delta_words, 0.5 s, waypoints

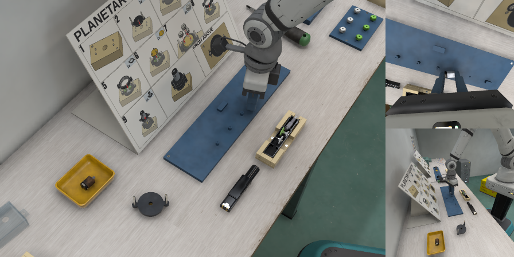R 165 923 752, 0 100 0, 22 0 98, 24. Base. Camera 955, 3 81 59, 100 -3 0

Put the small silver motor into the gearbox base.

R up 7 tipaway 0 close 5 B500500500
